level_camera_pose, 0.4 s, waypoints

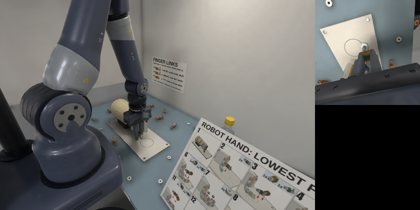R -72 406 508, 0 100 1, -73 0 -68, 15. Base. Camera 500, 1 46 89, 100 -3 0
R482601377500600501427500432015 B500500500

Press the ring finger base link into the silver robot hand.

R482603378500600501427500431000
